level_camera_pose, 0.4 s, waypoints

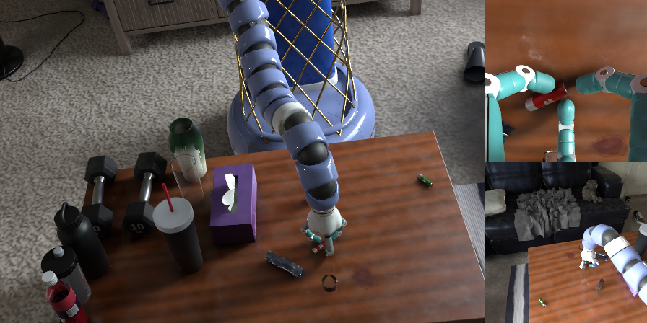R 20 1401 1043, 0 100 0, 92 0 -40, 25, tips 0 -22 131, 17 10 131, -17 10 131. Camera 1404, -11 71 70, 99 15 0
R505850511500600500592500460025t500500500i500500500m500500500

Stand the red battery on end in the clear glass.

R505851511500600500592500461031t500498501i503502502m497502502
